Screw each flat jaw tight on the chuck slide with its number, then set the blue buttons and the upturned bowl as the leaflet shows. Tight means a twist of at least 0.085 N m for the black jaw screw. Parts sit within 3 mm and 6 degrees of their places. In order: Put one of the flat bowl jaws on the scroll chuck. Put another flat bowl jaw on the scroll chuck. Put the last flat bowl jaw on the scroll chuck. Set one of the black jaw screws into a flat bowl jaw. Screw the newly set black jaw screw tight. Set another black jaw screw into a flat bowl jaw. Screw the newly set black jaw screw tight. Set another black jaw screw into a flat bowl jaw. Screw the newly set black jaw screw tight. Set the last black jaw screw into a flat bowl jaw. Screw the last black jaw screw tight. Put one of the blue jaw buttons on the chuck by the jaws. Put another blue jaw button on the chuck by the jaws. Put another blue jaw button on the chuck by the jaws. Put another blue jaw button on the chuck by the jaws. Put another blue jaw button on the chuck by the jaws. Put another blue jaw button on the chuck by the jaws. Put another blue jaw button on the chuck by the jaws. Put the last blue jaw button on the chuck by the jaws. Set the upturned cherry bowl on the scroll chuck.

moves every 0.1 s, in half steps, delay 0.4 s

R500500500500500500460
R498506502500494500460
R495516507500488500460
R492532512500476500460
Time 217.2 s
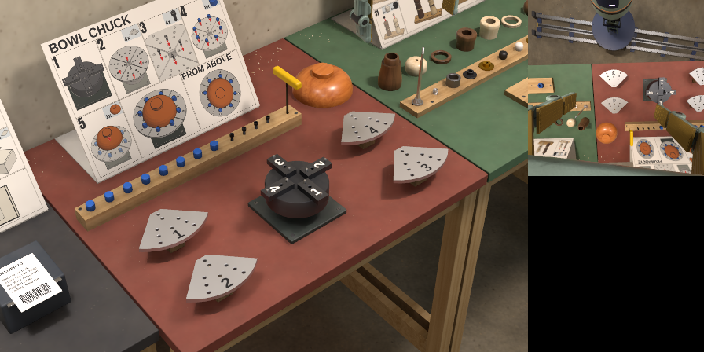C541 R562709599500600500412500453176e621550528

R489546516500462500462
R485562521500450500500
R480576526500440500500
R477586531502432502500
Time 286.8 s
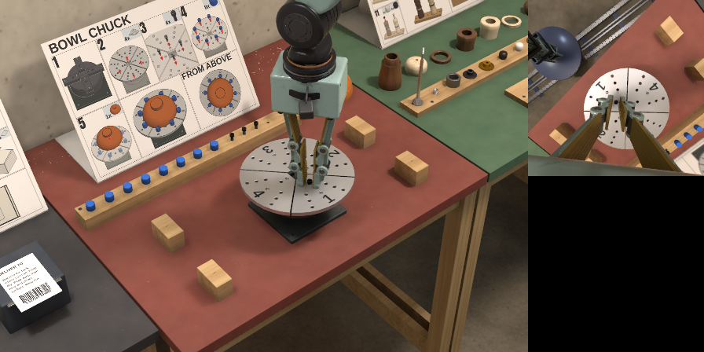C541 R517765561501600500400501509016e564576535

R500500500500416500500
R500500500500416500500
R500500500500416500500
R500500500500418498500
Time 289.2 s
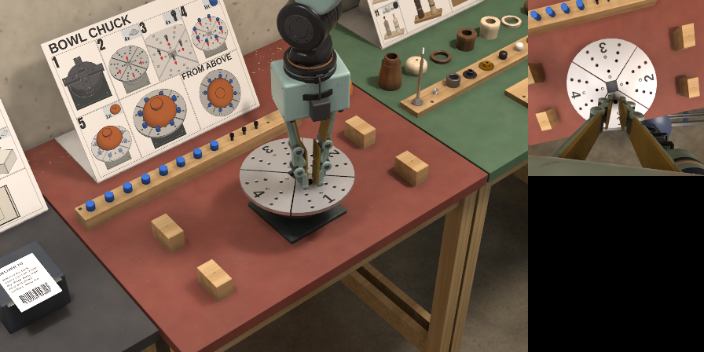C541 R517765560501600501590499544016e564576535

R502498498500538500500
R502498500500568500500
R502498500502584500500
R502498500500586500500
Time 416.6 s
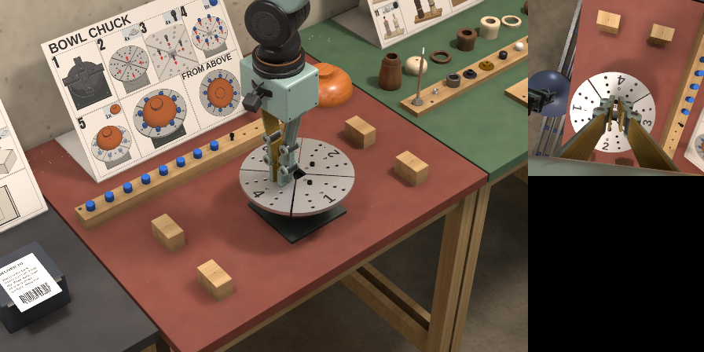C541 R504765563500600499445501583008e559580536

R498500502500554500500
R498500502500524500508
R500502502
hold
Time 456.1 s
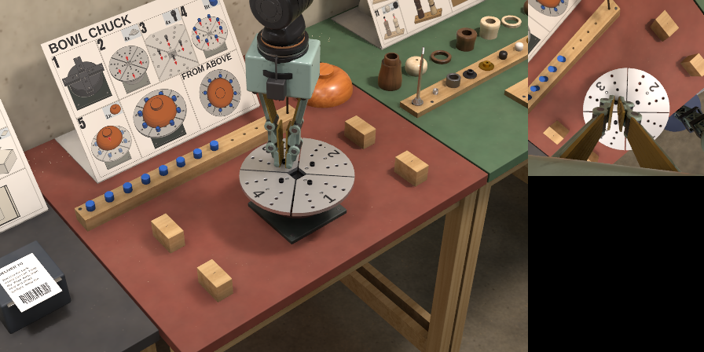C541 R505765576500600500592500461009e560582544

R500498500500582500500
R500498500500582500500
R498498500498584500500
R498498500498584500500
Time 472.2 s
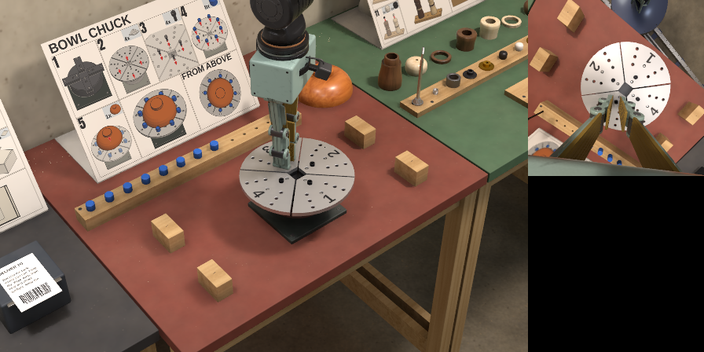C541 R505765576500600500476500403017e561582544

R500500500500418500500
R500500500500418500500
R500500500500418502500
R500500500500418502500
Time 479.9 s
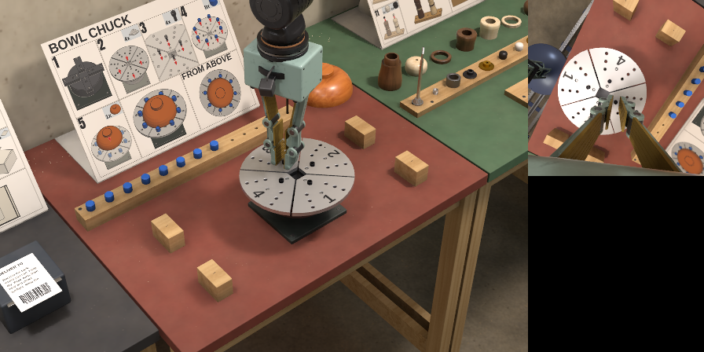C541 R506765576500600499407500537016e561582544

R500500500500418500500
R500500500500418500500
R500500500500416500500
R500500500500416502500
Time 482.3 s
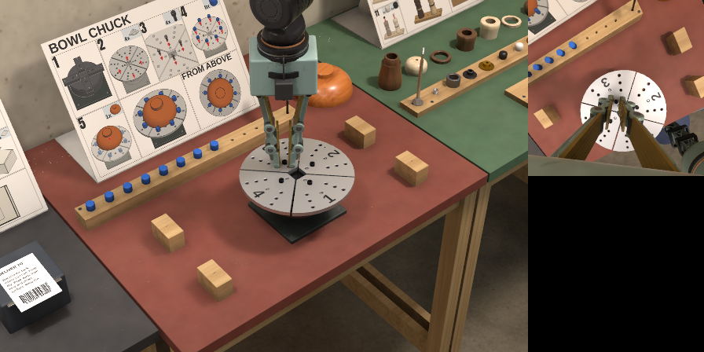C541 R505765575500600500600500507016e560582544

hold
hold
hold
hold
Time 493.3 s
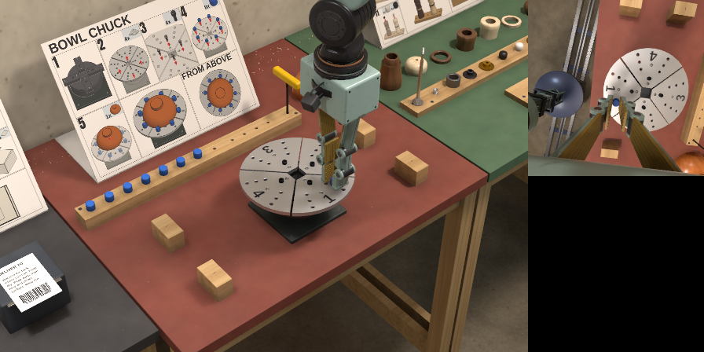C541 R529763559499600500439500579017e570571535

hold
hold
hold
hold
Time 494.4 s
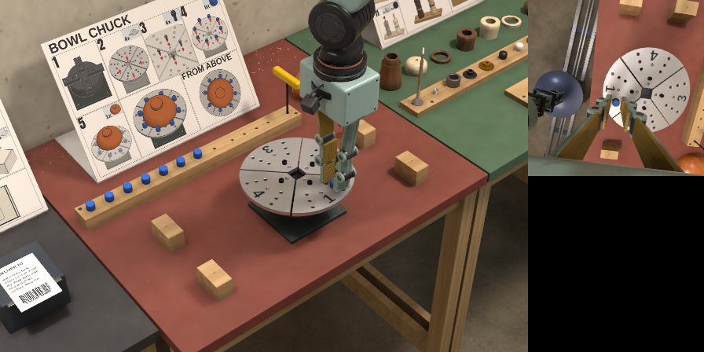C541 R529764559499600500439500579029e570572535

R475474521
R450482537
R424490552
R408496563
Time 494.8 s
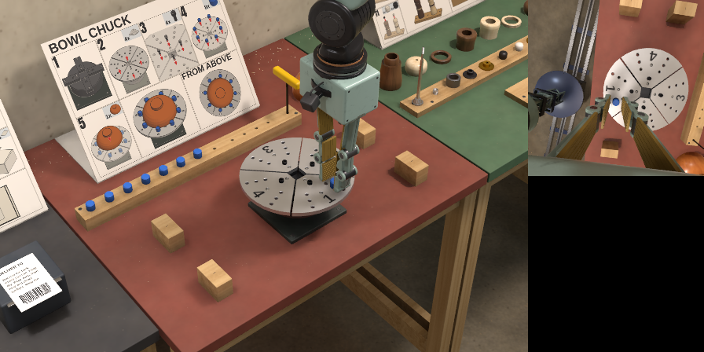C541 R529761559499600500439499579029e572570534

R398502569
R397506569
R397508571
R399512571
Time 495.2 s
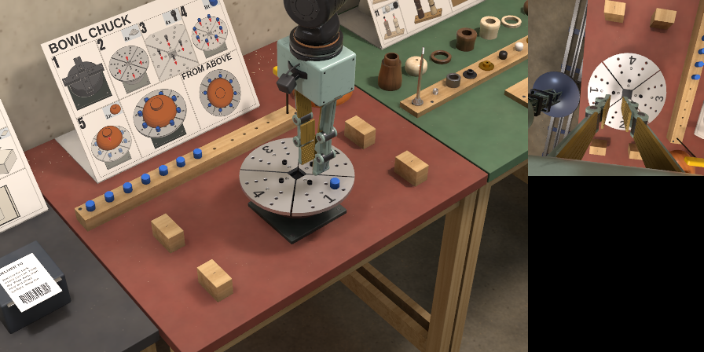C541 R514758569500600499439501579029e568574538

R397520571503498504500
R397526569
R397532569
R402538564
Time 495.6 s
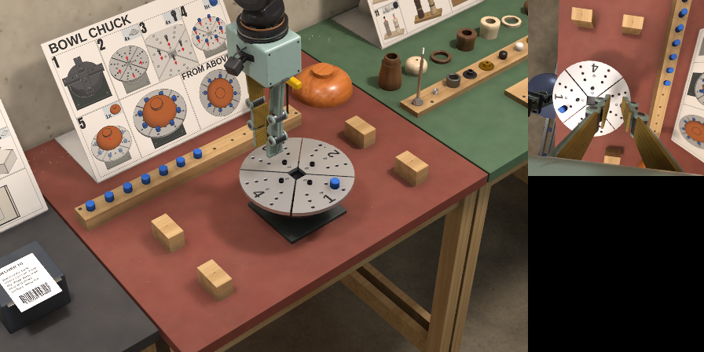C541 R493759583501600498439502579029e557585545

R414550554
R434554540
R461548523
R481536509
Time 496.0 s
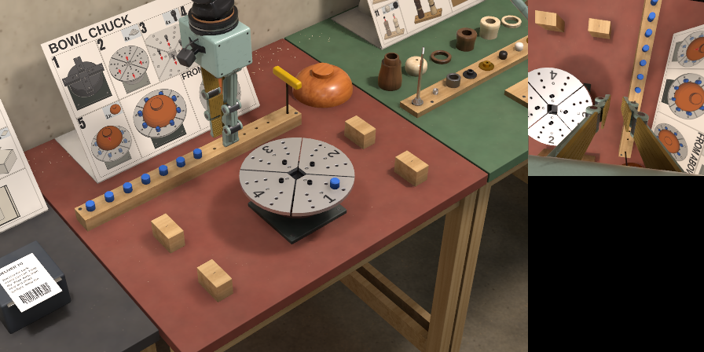C541 R471765597502600498438503579029e544601553

hold
R500506500
hold
hold
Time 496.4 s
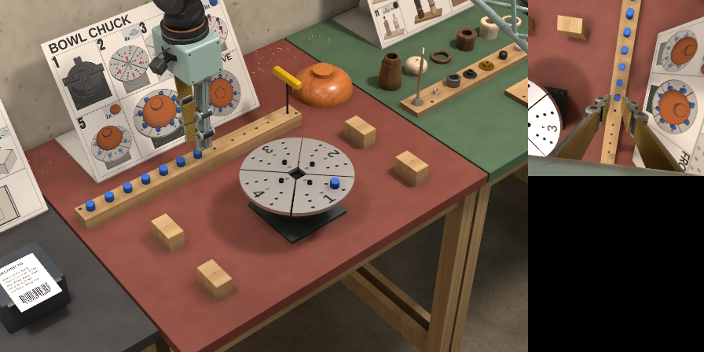C541 R462775603501600498438502579029e536613558

hold
hold
hold
R498512500
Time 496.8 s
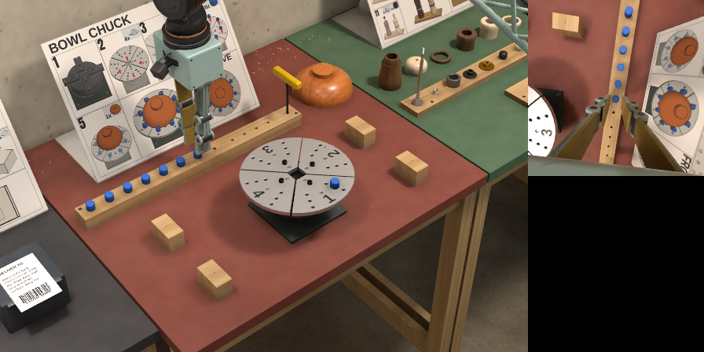C541 R461775603500600500438500579029e537612558

R498520498
R498526498
R500518498
R500510498
hold
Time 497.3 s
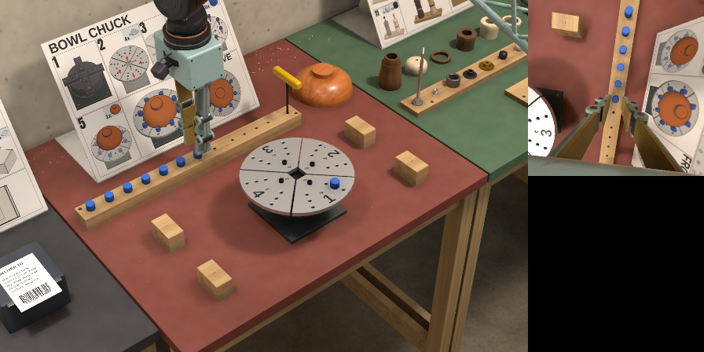C541 R461777603500600500438500579029e536614558

R500500500
R500502500500500500482
R500502500
R500500500
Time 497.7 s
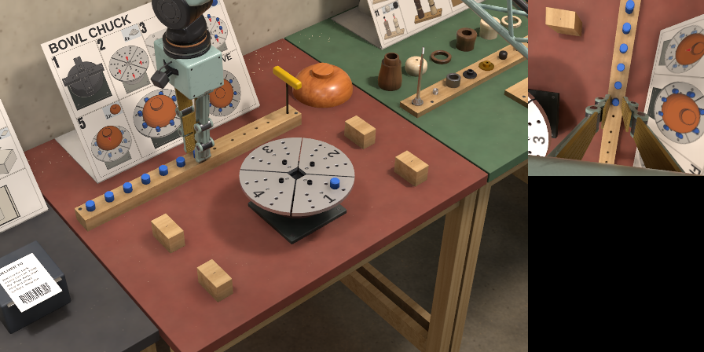C541 R461780602500600500438500579029e535615558

hold
hold
hold
R500498500
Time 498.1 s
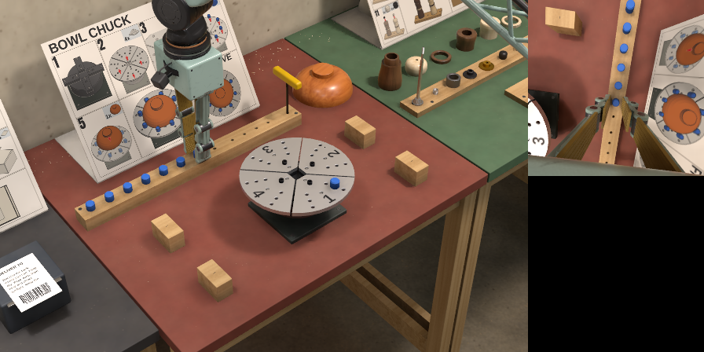C541 R461780602500600500438500579021e535615558

R500484500
R502466498
R512444486
R527430471
R548430451
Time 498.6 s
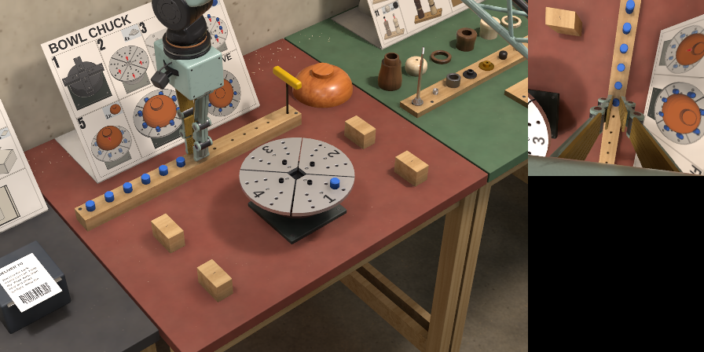C541 R461780602500600500438500579017e535615558

R564438436
R574456424
R583468420
R587478419
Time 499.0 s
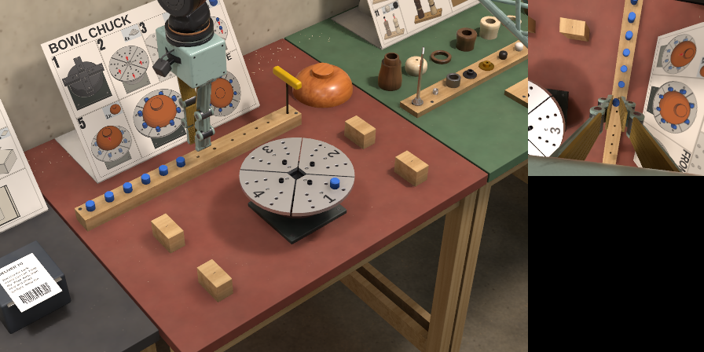C541 R465768598498600501438499579017e543602552

R591482417
R589488415
R587494416
R585500418
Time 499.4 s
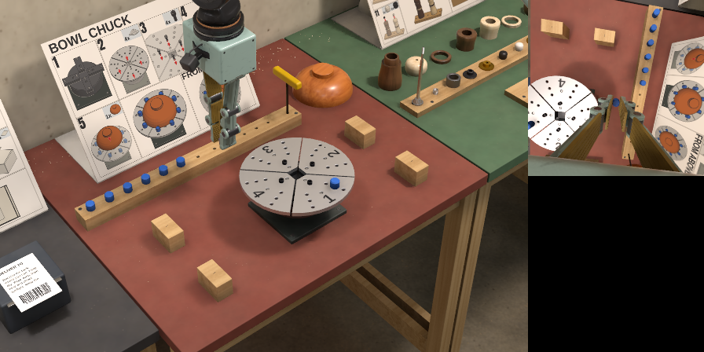C541 R481759583497600501438497579017e554586542

R583504420
R574512426
R566518435
R547520455
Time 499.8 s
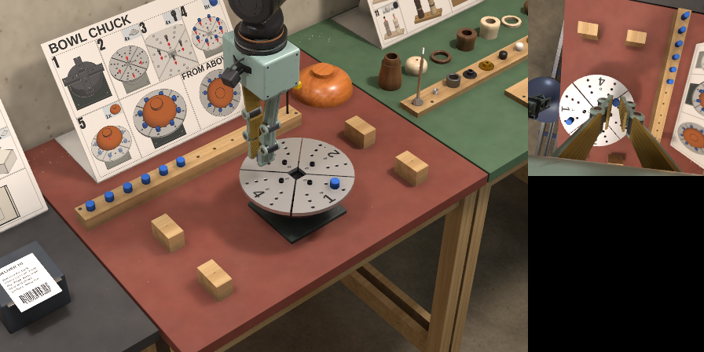C541 R500757566498600501438497579017e563575533

R528518475
R512512490
hold
hold
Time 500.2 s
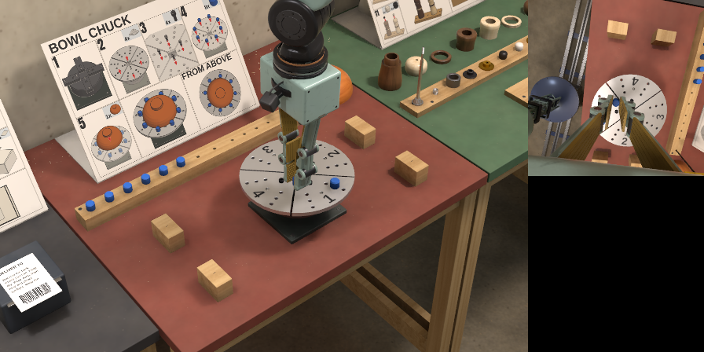C541 R515759551498600501438498579017e567571527

hold
hold
hold
hold
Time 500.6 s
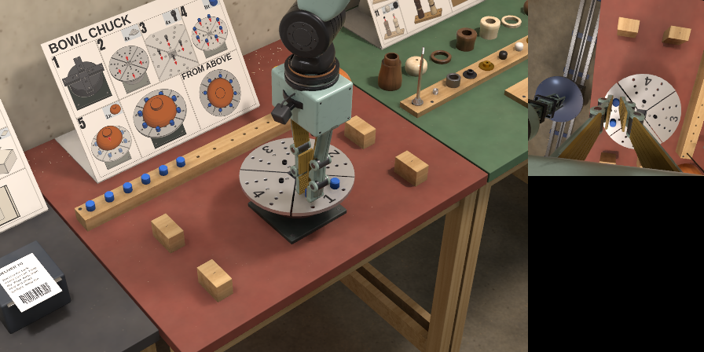C541 R517761549500600500438500579017e566572527

R500502498
R500506498
R498510498
R498512500
R500512502
R500514502
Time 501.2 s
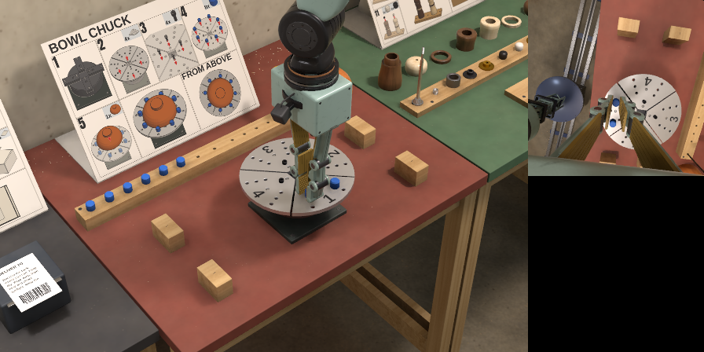C541 R517762549500600500438500579017e565572527

R498510500
hold
hold
R500500500
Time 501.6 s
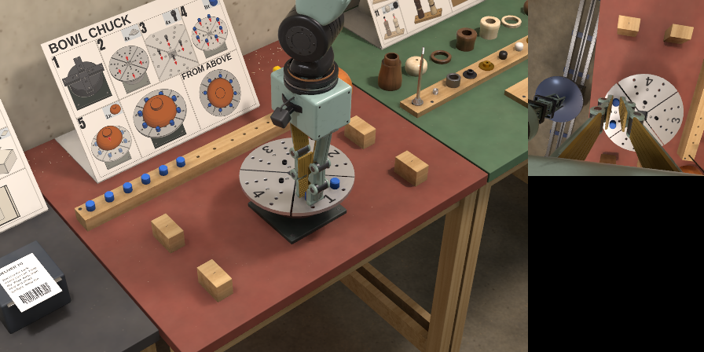C541 R517764549500600500438500579017e564574528

hold
hold
hold
R500500500500500500515
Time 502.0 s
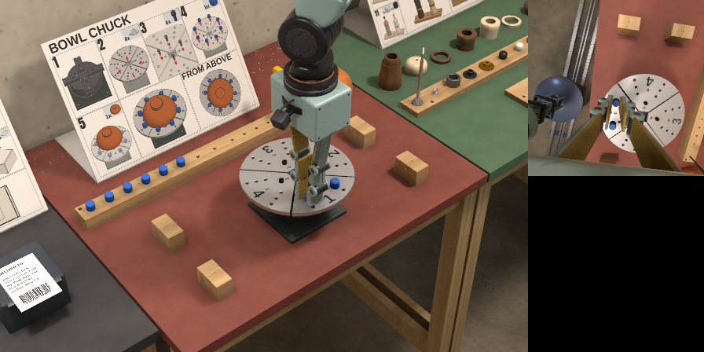C541 R517764549500600500438500579017e564574528

R500500500500500500512
hold
hold
hold
hold
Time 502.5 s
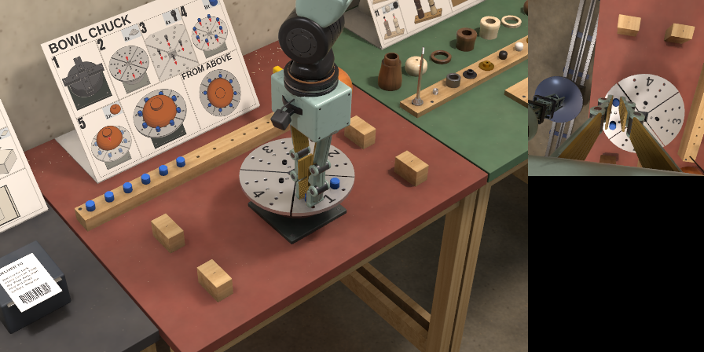C541 R517764549500600500438500579019e564574528

R500496500
R498484498
R491474504
R473470519
R452476537
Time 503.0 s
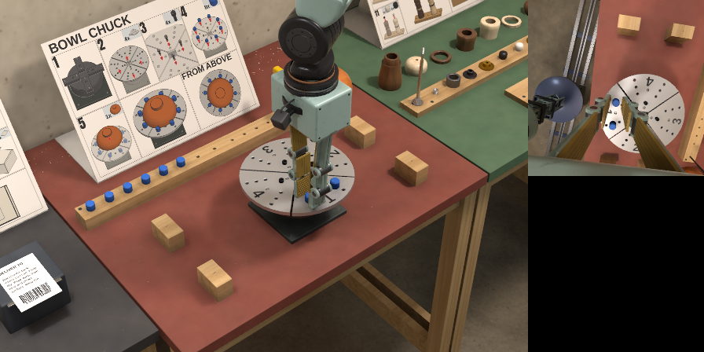C541 R517764549500600500438500579029e564574528

R427488556
R410498567
R403504574
R403508574
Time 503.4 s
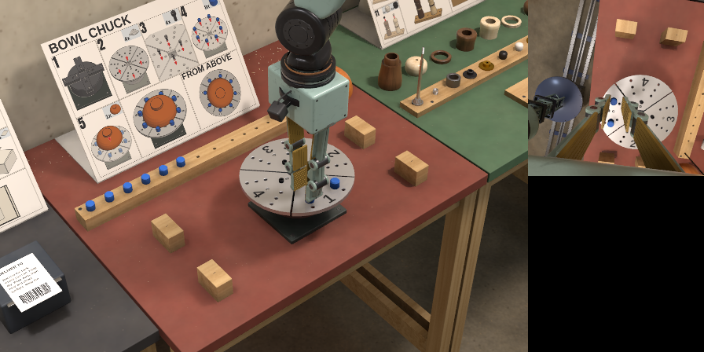C541 R513759552499600500438500579029e566572528

R403514572
R403520572
R403522572
R405526574
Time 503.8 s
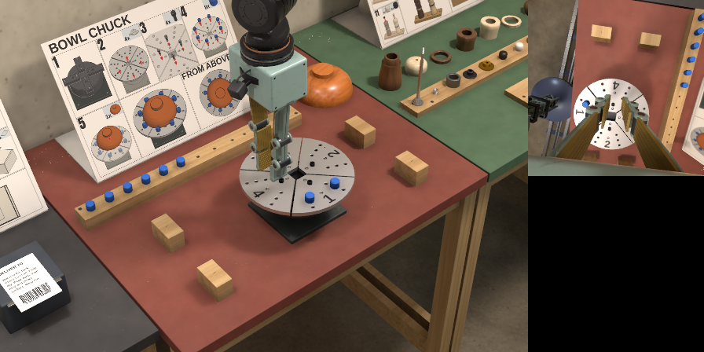C541 R495758565501600499438502579029e556582536

R407534569
R412540564503502506500
R421548557
R439548545
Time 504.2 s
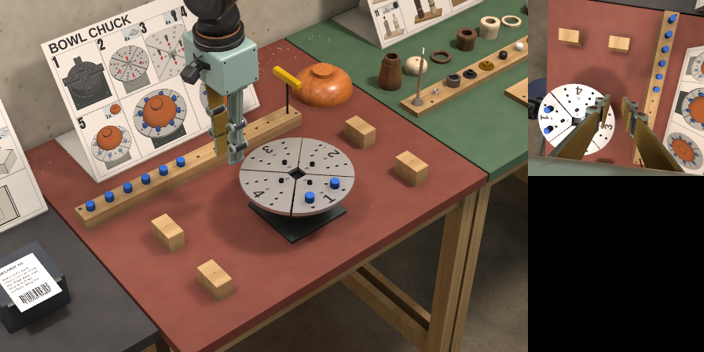C541 R474762580502600498438503579029e545596544

R462544527
R482532511
R492516503
hold
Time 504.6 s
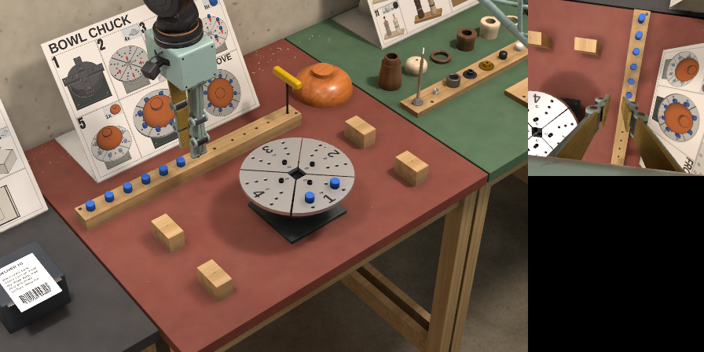C541 R457770593502600498439503579029e534612552

R500500500
hold
hold
hold
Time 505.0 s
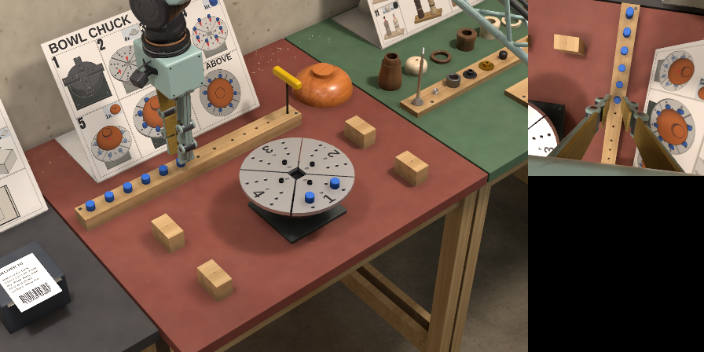C541 R453775595500600499439501579029e532615553

hold
R498510500
R498520500
R498524502
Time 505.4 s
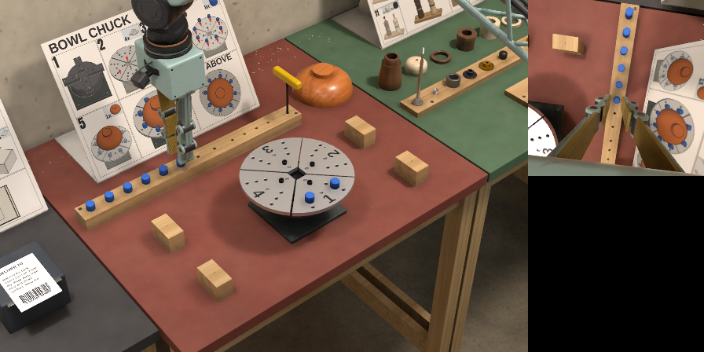C541 R453775595500600499439500579029e532615553

R498520502500500500482
hold
R500504500
hold
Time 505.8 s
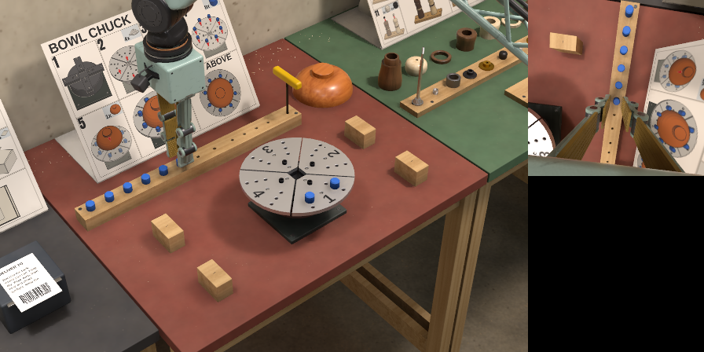C541 R453779595500600499439500579029e531617554

R500500500
hold
R500498500
R500484500
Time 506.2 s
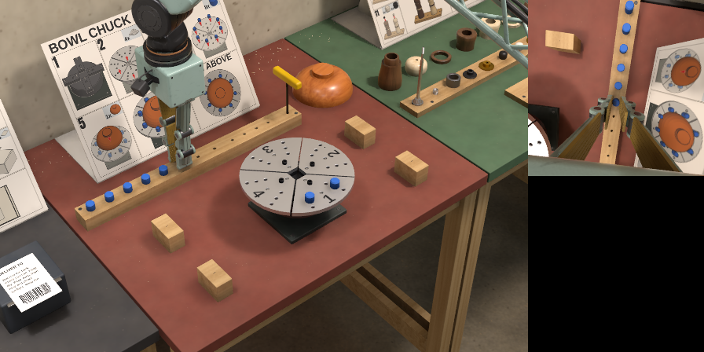C541 R453780596500600499439500579017e531618554

R504466499
R521446494
R543436488
R572436481
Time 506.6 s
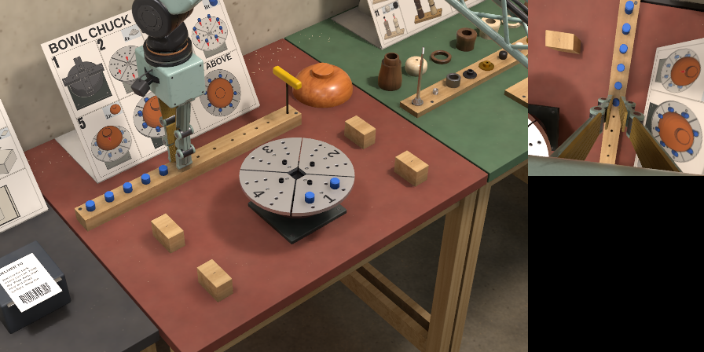C541 R453779596499600500439500579017e531617554

R595444473
R606458469
R612466468
R616476469
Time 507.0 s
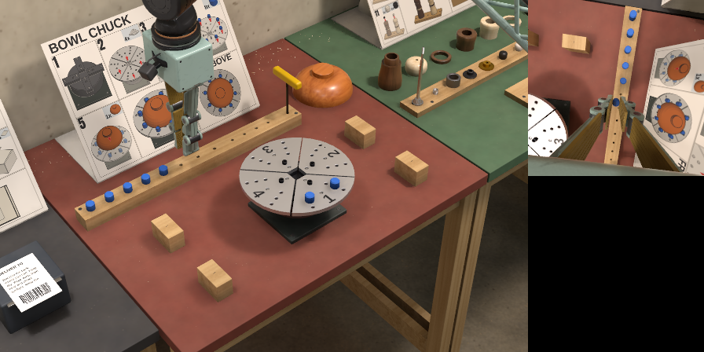C541 R461767593498600500439499579017e540604550

R618478469
R616484469
R614490468
R616498465
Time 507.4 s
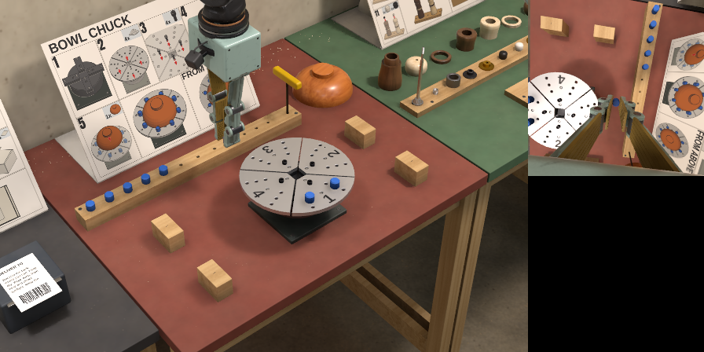C541 R484759587497600501439498579017e555587546

R616502465
R608510469
R595516473
R564520483
